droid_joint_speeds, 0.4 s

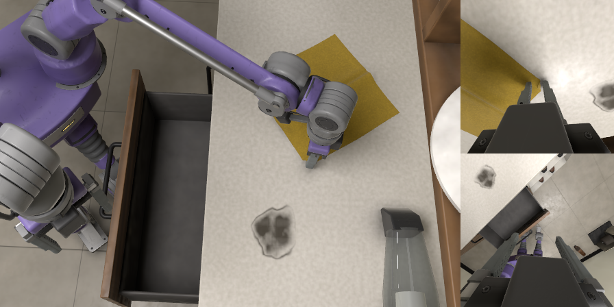R joints -19 10 61 -2 83 19, 426 -38 1196, 0 0 -100, 0 -100 0, 80. L joints 23 35 104 3 83 11, 528 411 894, 0 0 -100, 55 -83 0, 23. Torso joints 288. Camera 698 6 1899, -27 26 -93, 67 74 1

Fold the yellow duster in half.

[0.00, 0.00, 0.00, 0.00, 0.00, 0.00, 0.00, 0.00, 0.00, 0.00, 0.00, 0.00, 0.00, 0.81, 0.000]
